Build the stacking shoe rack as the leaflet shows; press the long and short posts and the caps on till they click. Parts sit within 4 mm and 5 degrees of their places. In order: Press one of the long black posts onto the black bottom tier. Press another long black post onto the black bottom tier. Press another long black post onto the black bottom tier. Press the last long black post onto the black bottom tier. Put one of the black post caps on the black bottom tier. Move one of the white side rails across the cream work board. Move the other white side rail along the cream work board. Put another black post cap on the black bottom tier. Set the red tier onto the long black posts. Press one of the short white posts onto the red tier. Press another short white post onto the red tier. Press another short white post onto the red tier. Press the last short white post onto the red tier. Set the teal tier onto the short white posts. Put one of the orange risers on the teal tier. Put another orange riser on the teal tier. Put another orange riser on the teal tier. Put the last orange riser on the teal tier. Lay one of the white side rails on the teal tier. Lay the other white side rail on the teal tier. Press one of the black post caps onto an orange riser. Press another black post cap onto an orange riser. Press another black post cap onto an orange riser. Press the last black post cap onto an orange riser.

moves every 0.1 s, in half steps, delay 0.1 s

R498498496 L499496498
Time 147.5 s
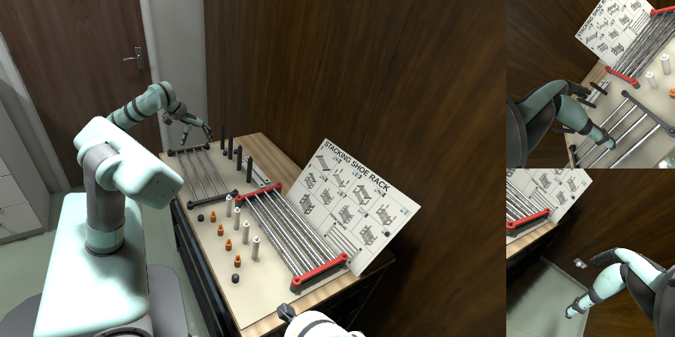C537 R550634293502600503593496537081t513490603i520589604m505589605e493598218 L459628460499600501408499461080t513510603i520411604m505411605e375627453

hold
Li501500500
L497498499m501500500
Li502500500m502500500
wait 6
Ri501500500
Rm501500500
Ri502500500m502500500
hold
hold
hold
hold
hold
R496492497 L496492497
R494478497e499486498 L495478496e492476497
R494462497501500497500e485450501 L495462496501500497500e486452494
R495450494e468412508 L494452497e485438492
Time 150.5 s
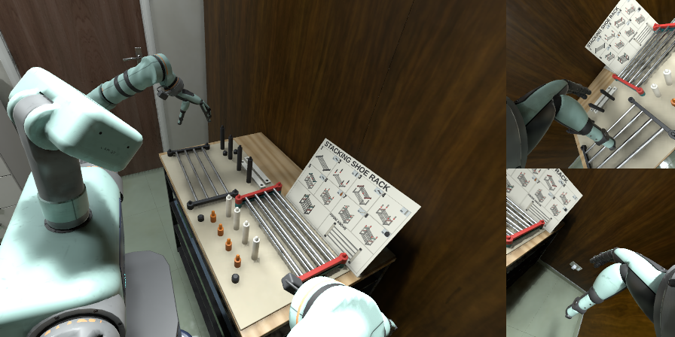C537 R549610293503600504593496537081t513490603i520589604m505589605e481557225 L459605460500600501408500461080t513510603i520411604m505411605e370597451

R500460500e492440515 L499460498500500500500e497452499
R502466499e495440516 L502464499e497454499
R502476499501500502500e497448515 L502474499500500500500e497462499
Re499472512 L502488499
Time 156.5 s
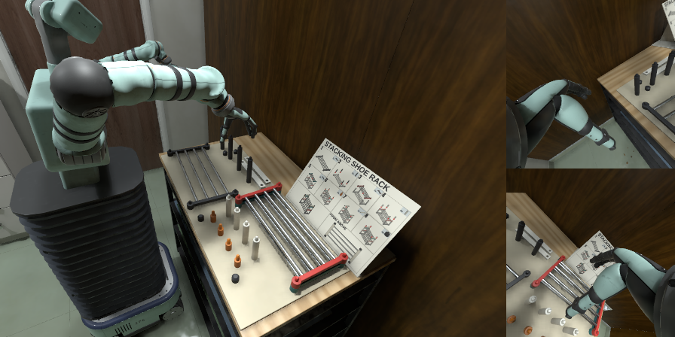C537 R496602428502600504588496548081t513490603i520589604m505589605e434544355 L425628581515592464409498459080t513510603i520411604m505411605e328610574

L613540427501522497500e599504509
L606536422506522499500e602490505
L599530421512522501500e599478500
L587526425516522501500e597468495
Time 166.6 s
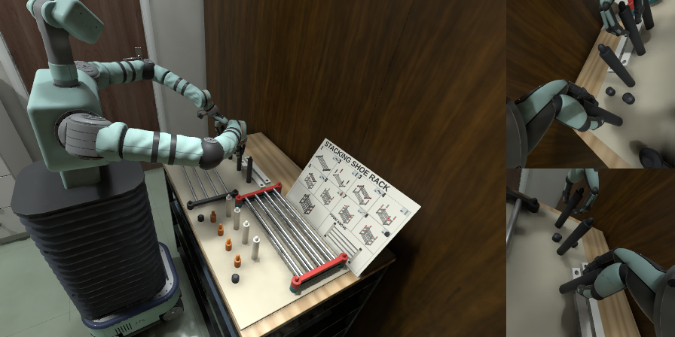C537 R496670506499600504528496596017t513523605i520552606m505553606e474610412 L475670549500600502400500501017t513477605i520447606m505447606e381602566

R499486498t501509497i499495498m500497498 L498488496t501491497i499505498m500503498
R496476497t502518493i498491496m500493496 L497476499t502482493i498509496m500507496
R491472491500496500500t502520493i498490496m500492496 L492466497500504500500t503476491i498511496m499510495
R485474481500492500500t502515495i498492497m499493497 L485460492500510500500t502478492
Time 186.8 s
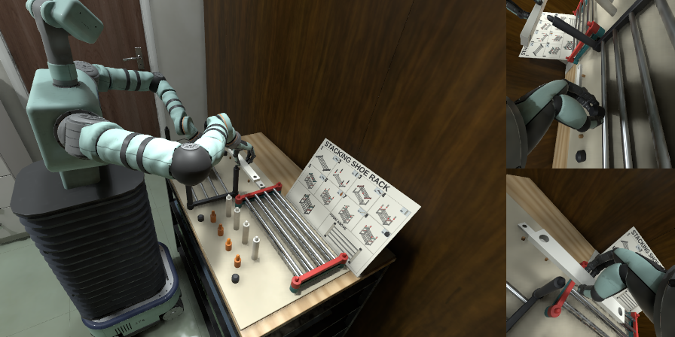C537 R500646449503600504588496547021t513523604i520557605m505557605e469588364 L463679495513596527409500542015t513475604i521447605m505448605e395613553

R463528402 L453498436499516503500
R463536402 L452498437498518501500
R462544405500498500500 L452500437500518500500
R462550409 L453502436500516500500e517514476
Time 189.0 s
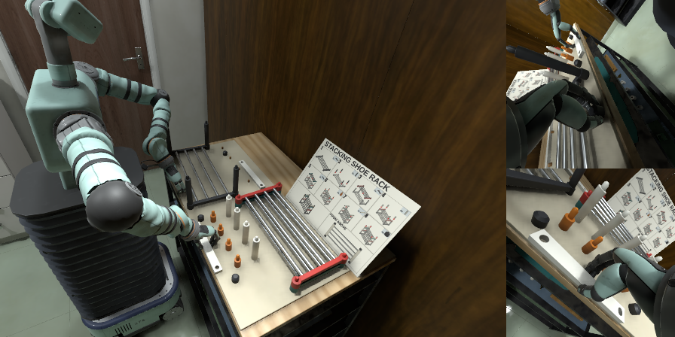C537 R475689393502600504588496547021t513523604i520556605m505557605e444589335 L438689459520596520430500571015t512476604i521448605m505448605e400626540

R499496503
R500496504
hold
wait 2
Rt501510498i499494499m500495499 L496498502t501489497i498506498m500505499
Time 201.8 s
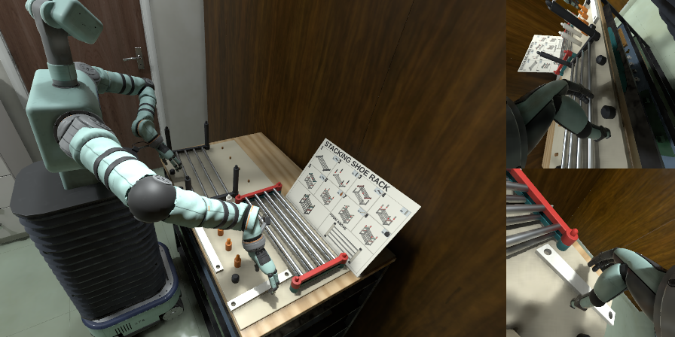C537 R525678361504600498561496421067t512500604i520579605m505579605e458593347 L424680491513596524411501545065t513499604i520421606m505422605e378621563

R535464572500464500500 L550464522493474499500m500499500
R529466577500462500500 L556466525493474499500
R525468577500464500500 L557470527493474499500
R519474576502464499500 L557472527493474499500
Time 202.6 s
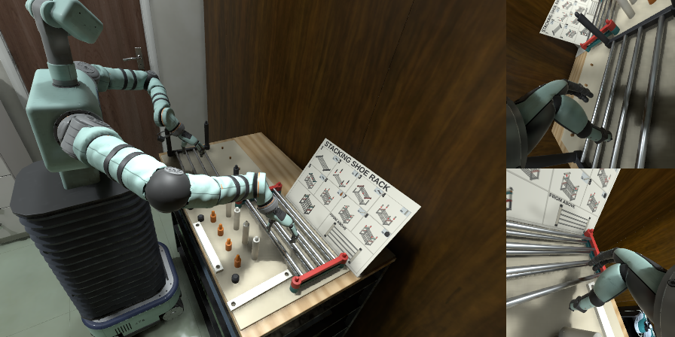C537 R535668394504600501593497465068t512498604i520580605m505579605e463594355 L450669502504599517400503507068t513501604i520420606m505420605e386613561

R473484582502464499500 L566488522493474499500
R467486583502464499500e511498517 L567490521493474499500
R464486586500464500500 L567492517494474497500
R466486590500464500500 L566492515494474497500
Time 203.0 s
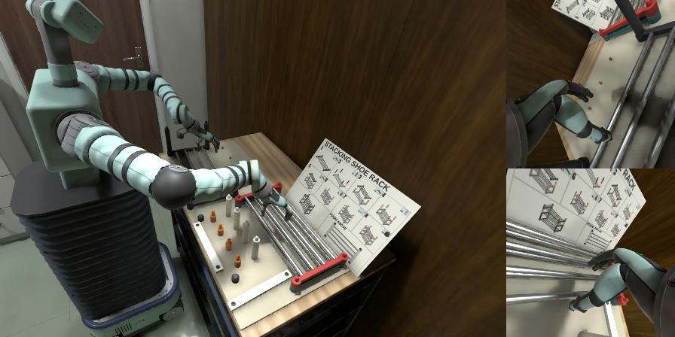C537 R530665413504600502600496492068t512498604i520580605m505579605e466594358 L465667508501599511401502487068t513501604i520420606m505420605e392612556

R467488592500464500500 L566488513493474499500
R473490595500462500500 L563488512493474499500
R478490597503462501500 L560490511495474498500e535494464
R483492592503464501500 L550492510495476498500
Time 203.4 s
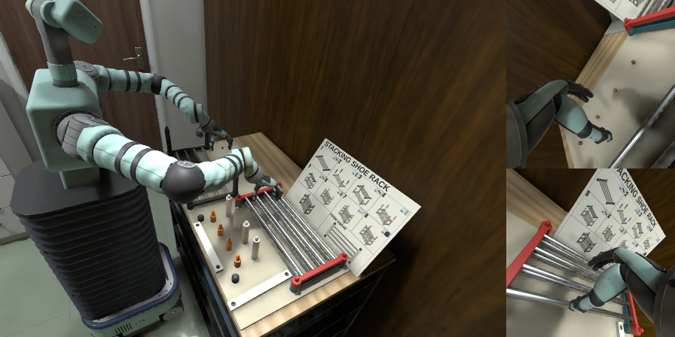C537 R523663434503600502598496520068t512498604i520580605m505579605e470597365 L480666511499600506406501467068t513501604i520420606m505420605e400612548

R484496585500466500500 L542494507495480498500
R488500572500472500500e517510545 L531498507496484497500
R492504554502476499500e512508536 L521502505496486497500
R494506532502484499500 L510504502
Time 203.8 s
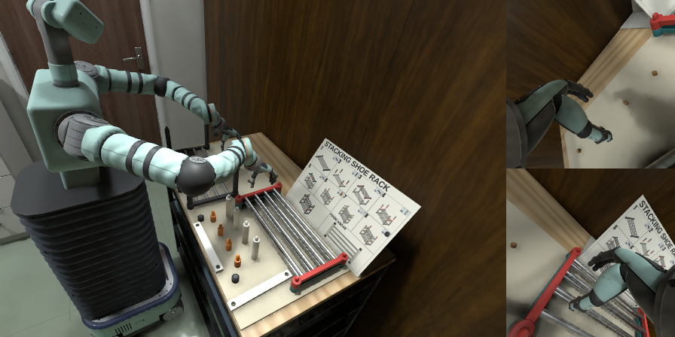C537 R521664451502600503591497542068t512498604i520580605m505579605e473599374 L488666513498600502412500453068t513501604i520420606m505420605e404612543

R497508515500490500500 L502504499499496498500
R498504505
hold
hold
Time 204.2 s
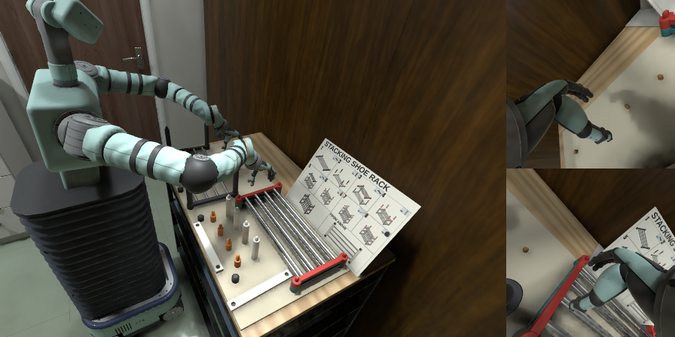C537 R521666454502600504588497548068t512498604i520580605m505579605e473600376 L490667513499600501413500451068t513501604i520420606m505420605e405613542

hold
hold
B500498500
B500490500
R497498499 B500479500
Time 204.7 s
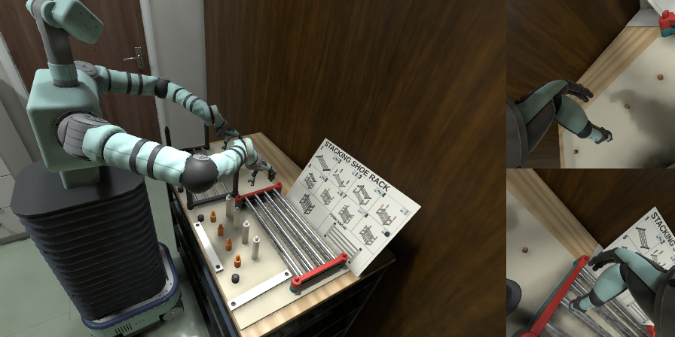C537 R521665454502600503588497548068t512498604i520580605m505579605e474600374 L490667512499600500413500451068t513501604i520420606m505420605e406613540

B500468500
B500458499
B500449499
B500443499
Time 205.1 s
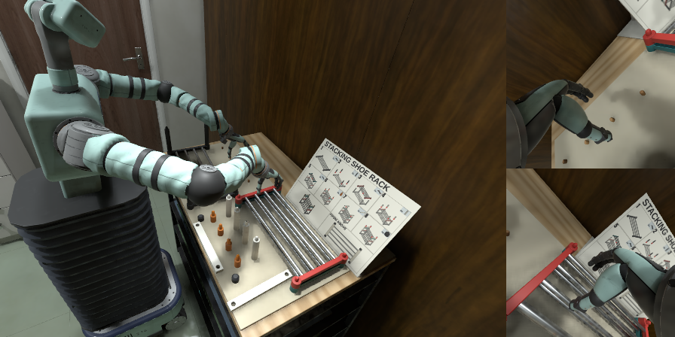C537 R530666438502600503588497548068t512498604i520580605m505579605e482600358 L499667496499600501413500451068t513501604i520420606m505420605e414613524

B500438499
B500435499
B499434500
B499436500
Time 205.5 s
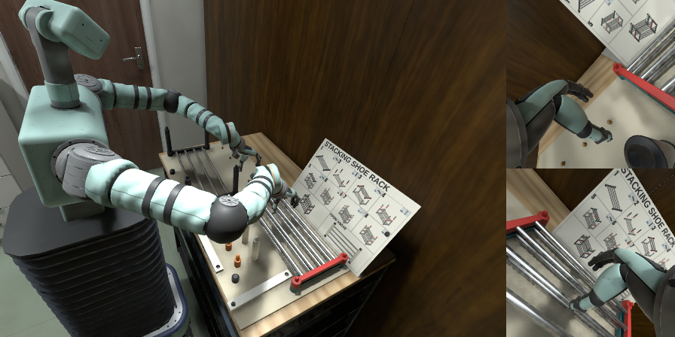C537 R544666413502600504588497548068t512498604i520580605m505579605e496600334 L513667471499600501413500451068t513501604i520420606m505420605e428613500

B500438499
B500443499
B500450499
B500459499
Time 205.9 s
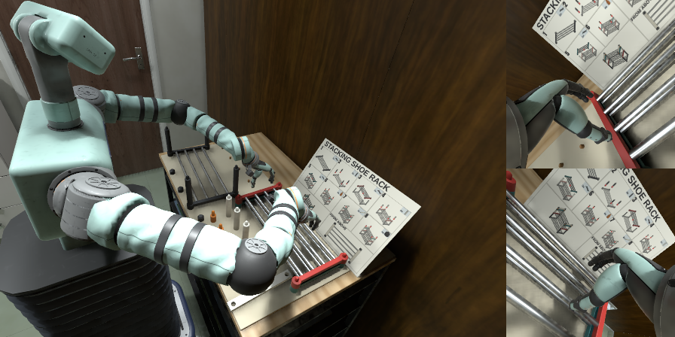C537 R556666390502600504588497548068t512498604i520580605m505579605e508600312 L525667448499600501413500451068t513501604i520420606m505420605e440613478

B500469500
B500479500
B500490500
hold
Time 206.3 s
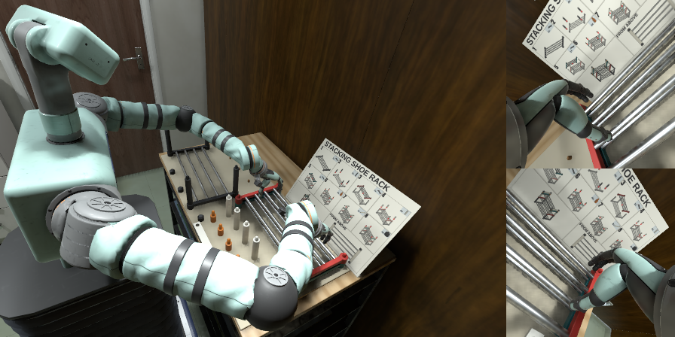C537 R560666381502600504588496548068t512498604i520580605m505579605e512600303 L530667440499600501413500451068t513501604i520420606m505420605e444613470

hold
R496504502 L496504502
R497518499 L497514499
R498534501 L498530501
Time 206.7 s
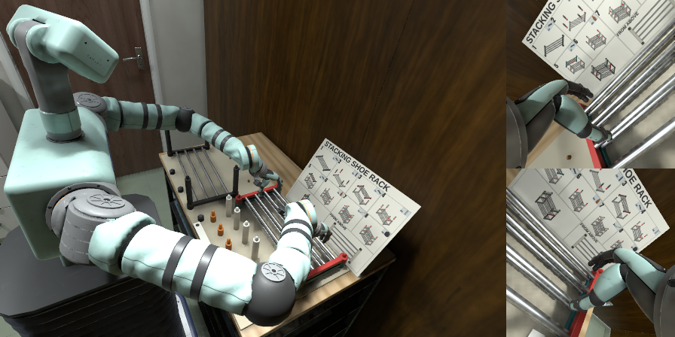C537 R560668382502600503588497548068t512498604i520580605m505579605e512602304 L529669441499600501413500451068t513501604i520420606m505420605e444614469

R498542505 L497540506
R497534506 L495534507
R494520505 L496520505
R494508501 L496508502
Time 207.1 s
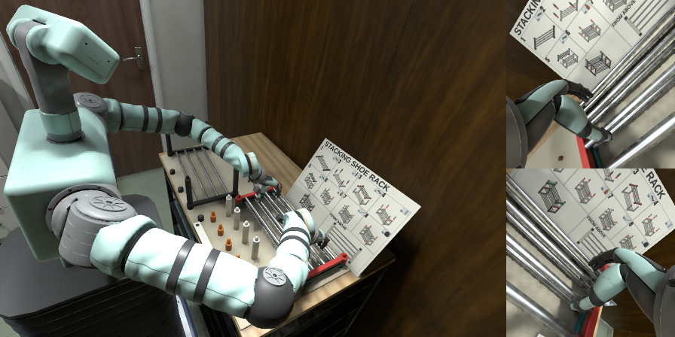C537 R560676383502600504588497548068t512498604i520580605m505579605e512607306 L529676442499600501413500451068t513501604i520420606m505420605e444618468

hold
hold
hold
R498496501
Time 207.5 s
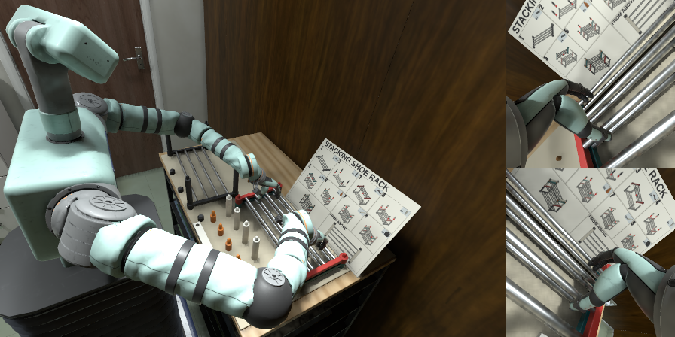C537 R560676383502600504588497548068t512498604i520580605m505579605e512607306 L529677442499600501413500451068t513501604i520420606m505420605e444618468

L496496502
R498496501
hold
hold
R498502496 L498502496500498500500
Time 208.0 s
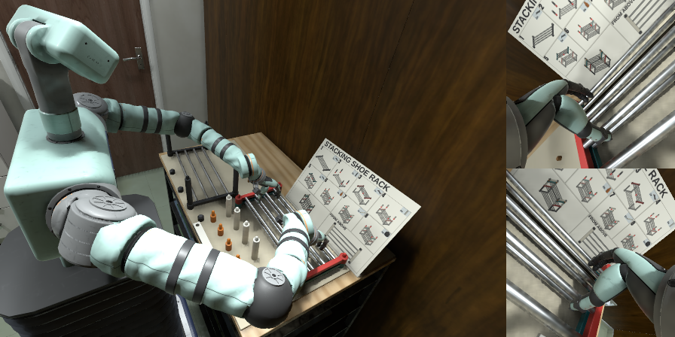C537 R560676383502600504588497548068t512498604i520580605m505579605e512607306 L529676442499600501413500451068t513501604i520420606m505420605e444618468

R500508496 L497510495
R499518498 L498520496
R497526499 L498526501
R497522499 L498522501
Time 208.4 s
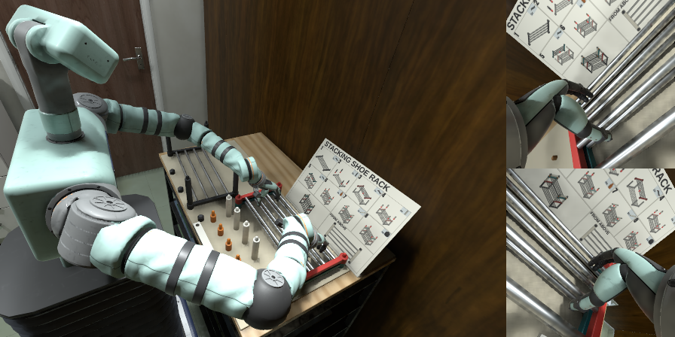C537 R560681382502600504588497547068t512498604i520580605m505579605e512609306 L529681441499600501413500451068t513501604i520420606m505420605e444620466

R496514502 L496516500
R496506502501500497500 L496508500
R497500499
hold
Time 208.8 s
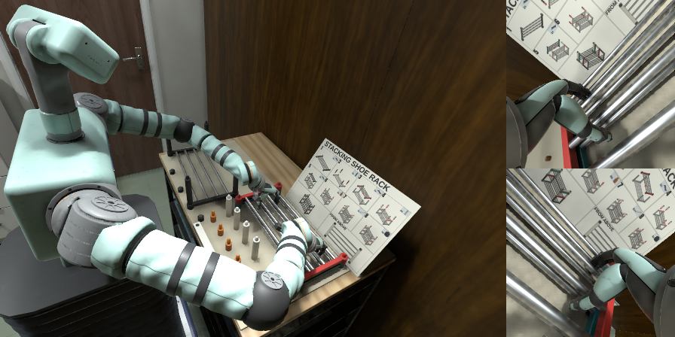C537 R560683382503600504588496548068t512498604i520580605m505579605e511611306 L529684441499600501413500451068t513501604i520420606m505420605e444622466

hold
hold
hold
L497496499
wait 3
R498498501t501507500i500494500m500494500 Lt500493500i500505500m500506500
R498500501499500503500t501512500i500488500m500489500 L496500502t500488500i500510500m500511500
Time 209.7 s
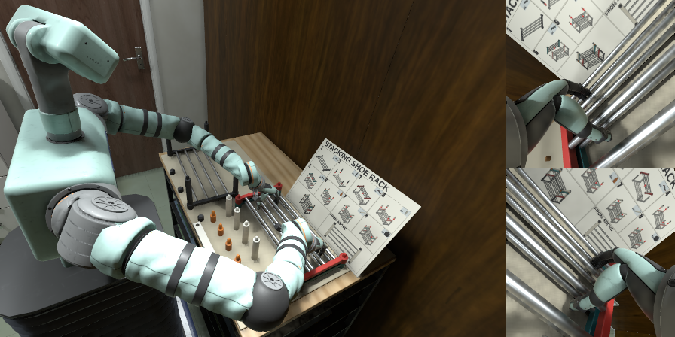C537 R560683382503600504588496548066t512500604i520579605m505578605e511611307 L529684441499600501413500451065t513500604i520421606m505421605e444622465

R496500502t500513500i500487500m500488500 Lt500487500i500511500m500512500
R496498502t500504500i500497500m500495500 Lt500490500i500511500m500511500
Rt500504500i500499500m500498500 Lt500496500i500499500m500505500
Rt500508500i500497500m500498499 Lt500499500i500500499m500500499
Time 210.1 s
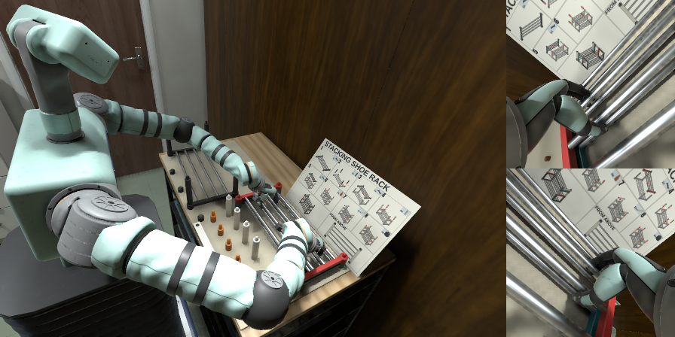C537 R560684382502600504588497548047t513509604i520570605m505568605e511611307 L529684441499600501413500451044t513489604i520431606m505434605e444622465

Lt500495500i500502500m500500499
R498494501t500509499i500494499m500496499 L496494502t500492499i500505499m500502499
R496484502i499493500 L496484502i500505500m500503500
R496470502 L496468502t500492499i499506500m500505500
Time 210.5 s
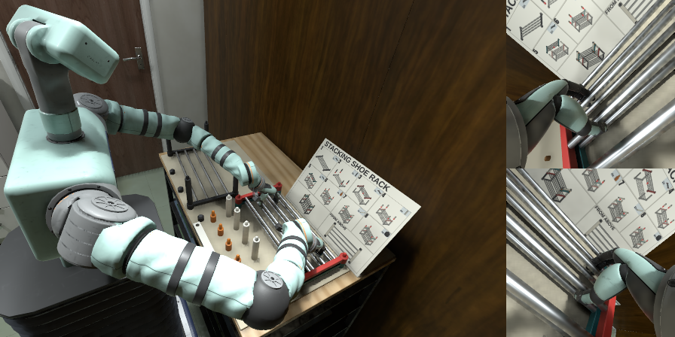C537 R560683382501600504588497547042t513512604i520568605m505566605e512611307 L529683441499600501413500450042t513487604i520431605m505433605e444622466

R494446501m500497500 L494444501t500492499e505470513
R492426502t501508499 L493426504e504458521
R491414505 L490414507498502501500
R487410509 L487410514
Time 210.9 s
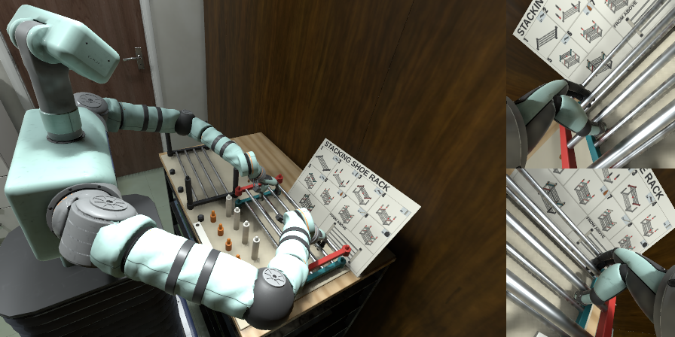C537 R559669383502600504588497547042t513512604i520568605m505565605e512603304 L528669442499600501413500451041t513487604i520431605m505435605e443614471

R477412516500502500500e505452502 L479412520
R467416524 L469416527
R456424532 L459426535500502500500
R445436542500502500500 L450438542
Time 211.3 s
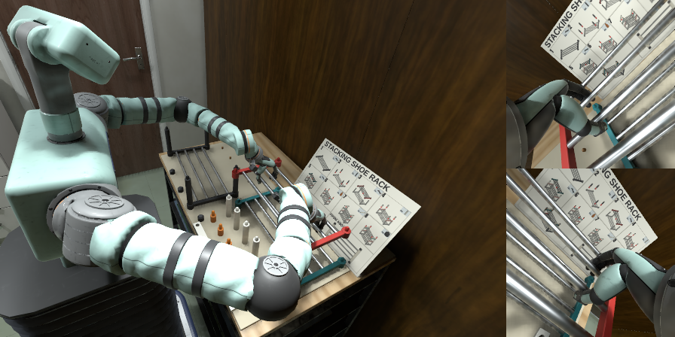C537 R553652388502600504588496547042t513512604i520568606m505565605e513594304 L522652447499600500412500452041t513487604i520431605m505435605e439605480

R436454551 L441456551
R431468558 L435470557
R429482559 L432484560501502502500
R429492559500502500500 L433494562
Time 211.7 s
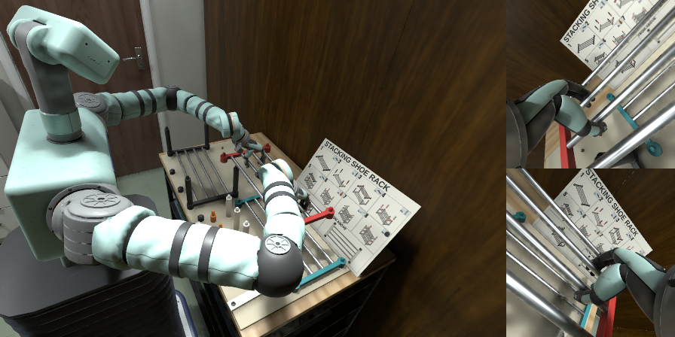C537 R539646399502600504589496546042t513512604i519568605m505565605e515591313 L509646459500600501412500453041t512487604i519431605m505435605e426601492

R432498560 L435500561
R435498561 L437502560
R435500561 L436504563
R435502561e498498578 L435504566e420484528
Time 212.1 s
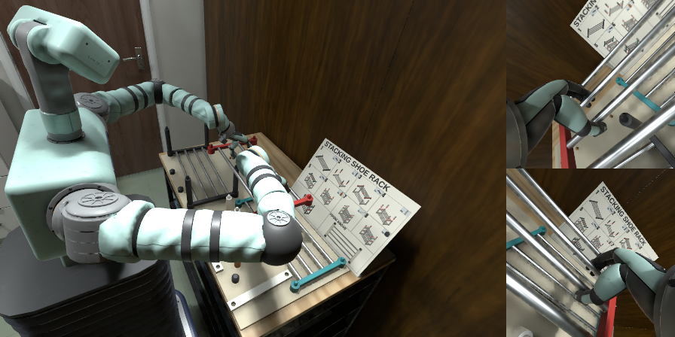C537 R525646413502600504589496545042t513512604i519568605m505565605e516592328 L496647472499600501412500453041t512487604i519431605m505435605e409600500

R435502561500500500500 L437500565500502500500
R435500561 L435498561
R434498559 L434496559
R433496558 L435492557499500503500
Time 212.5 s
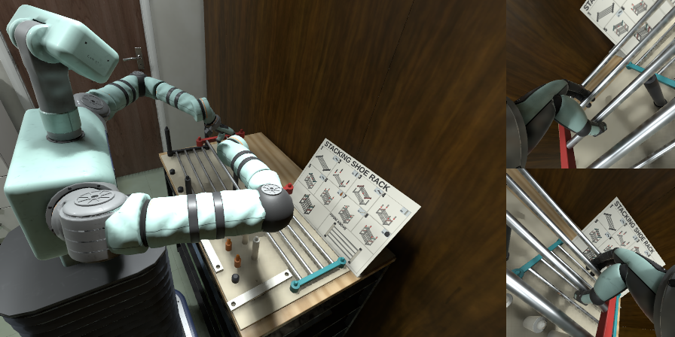C537 R511647427502600503589496545042t513512604i519568606m505565605e513592345 L481647486500600501411500454041t512487604i519431605m505435605e390595504

R431496554 L434492555
R430496552502502499500 L433492553
R429494550 L431488554500502500500
R432490551 L432488556
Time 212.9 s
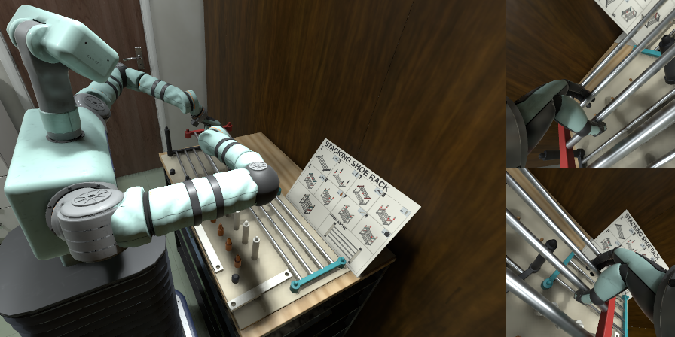C537 R495647439503600504590496544042t513512604i519568606m505565605e507591362 L467646499499600500411499454040t512487604i519431605m505436605e372587504

R432488551 L434490555
R434488550501500502500t499508499i500494499 L436492554
R434490550 L433492553
R433492549 L434490550501502502500
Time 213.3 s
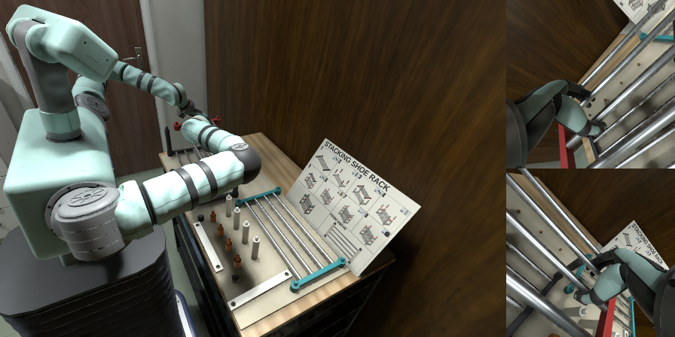C537 R481646451502600503590497544041t513513604i520568605m505565605e497589376 L452646511499600500411499455040t513487604i520431605m505436605e359578499

R436494542502502499500 L438492546
R442494537 L446494539
R459496526 L462496527
R478498514 L475500513
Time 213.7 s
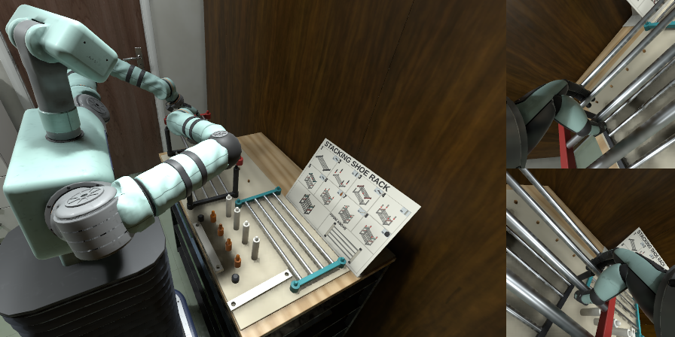C537 R468645460502600503591496542041t513513604i520567605m505565605e486589386 L441645520499600500410499456040t513487604i520431605m505436605e352571494

L490500503
hold
R500496496
hold
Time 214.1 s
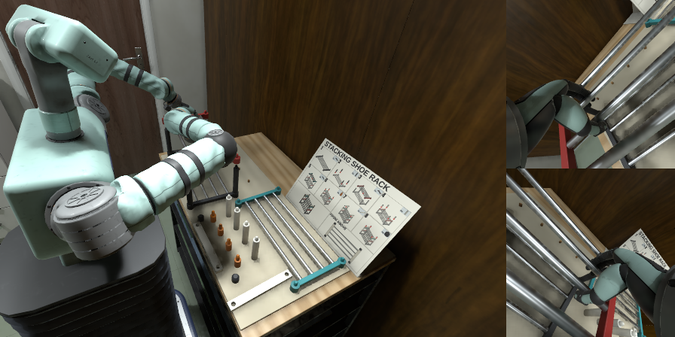C537 R468646461502600504590496543041t513513604i520567605m505565605e485590387 L440646521498600500410499456040t513487604i520431605m505436605e352571494

hold
hold
R499496494 L499496494
R501496493 L501496493
R501496493
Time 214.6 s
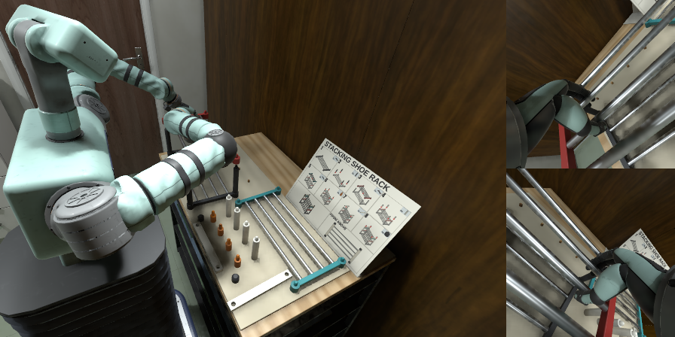C537 R467646460502600504590496543041t513513604i520567605m505565605e485589387 L440646521499600500410499455040t513487604i520431605m505436605e352571494

hold
hold
R499498498 L499500498
R498500501499500498500 L500506500499500498500
R500502500 L500508500
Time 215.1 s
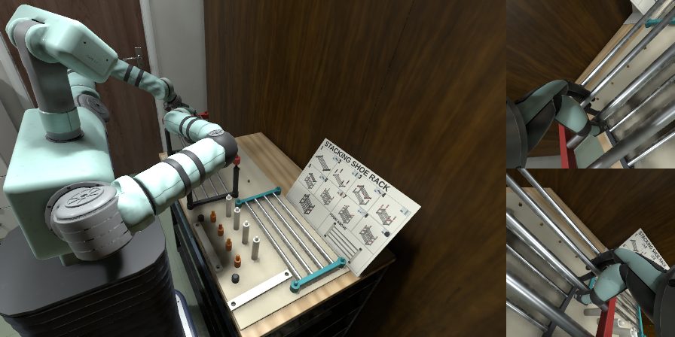C537 R468646461502600504590496543041t513513604i520567605m505565605e485590387 L440647521499600500410499456040t513487604i520431605m505436605e352572494

R499504498 L498508496
R498508496 L498510496
R498510496t501507500 L500512496
R498510496 L500512496
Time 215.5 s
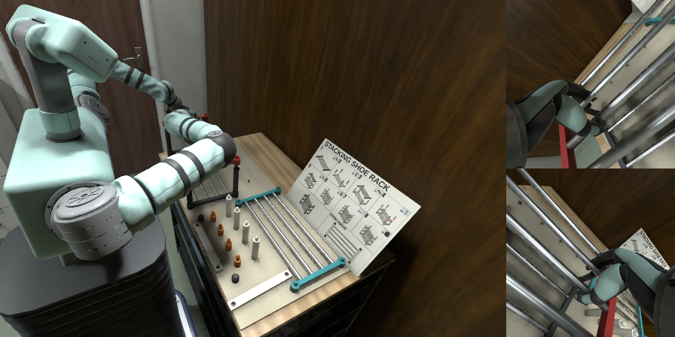C537 R468648461503600503590496542041t512513604i520567605m505565605e485591387 L440650521499600500410499456040t513487604i520431605m505436605e353573495

R498510496 L498510496
R498508496 L498508496
R498508496 L498506496
R498506496500500500500 L498506496
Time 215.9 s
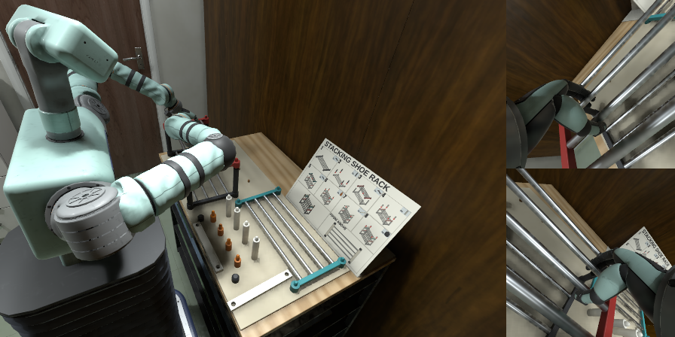C537 R467651461503600503590496542041t513512604i520567605m505565605e484593388 L440653521499600500410499456040t512487604i520431605m505436605e353574496

R498504496 L500504496
Lt501491499i501507499m500503499
hold
hold
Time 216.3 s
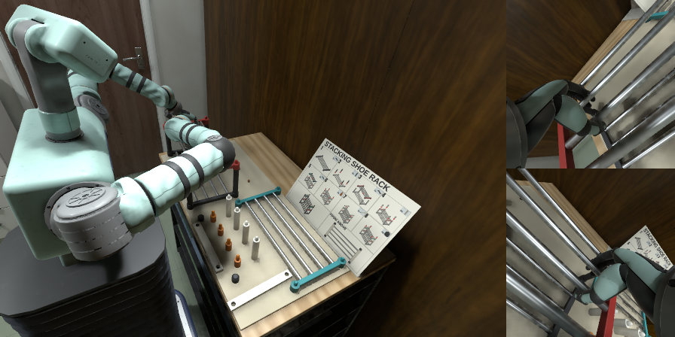C537 R467653461503600503590496542041t513512604i520567605m505564605e484594388 L440654521499600500411499455038t513486604i521433605m505438604e354575496

R501496497t500504500i500497500m500499500 Lt500496500i500503500m500501500
R501494497t501500500i500500501m500501500 L498494496t499500500i499499500m500499500
Rt500499500i500501500 Lt500501500i499498500m500498500
Rt500499500i500501500m500502500 Lt500502500i499498500m500498500
Rt500498500i500502500m500503500 Lt500502500i500498500m500497500
Rt500498500i500503500m500503500 Lt500503500i500497500m500497500
Rt500491500i500509500m500509500 Lt500509500i500491500m500489500
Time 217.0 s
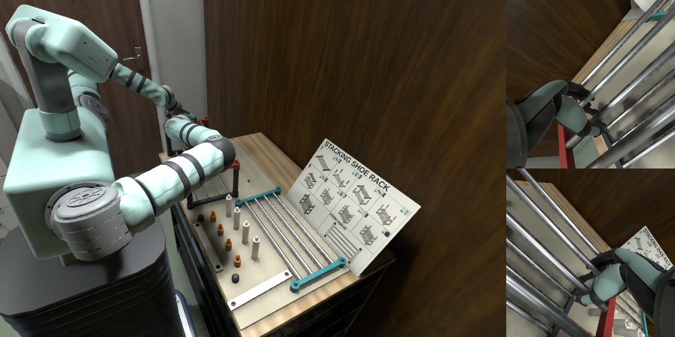C537 R468653461503600503590496542047t513509605i520571605m505568605e484594388 L440654521499600500410499456044t512489604i520429605m505434605e354575496

R498496496t500491500i500509500m500510500 Lt500510500m500488500
Rt500493500i500505500 Li500495500
L501494497i501500500m500496500
R498488496i500499500 L499484498i500501500
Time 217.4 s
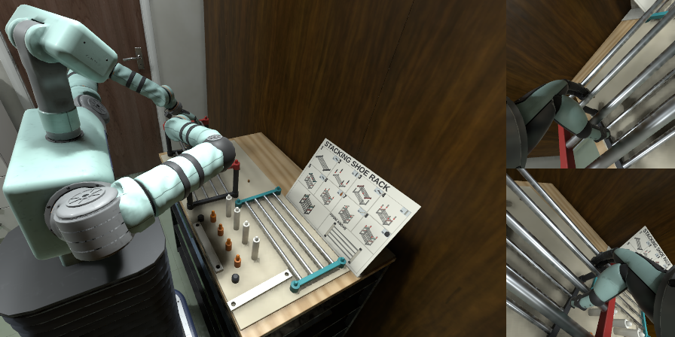C537 R467652461503600503590496542064t513501605i520578605m505577605e484594388 L440653521499600500410499456063t512498604i520422605m506423605e354575496

R498478496 L499472498
R498468496 L501464493500502500500
R500464496 L503464485
R505468488500498500500 L516470467500504500500
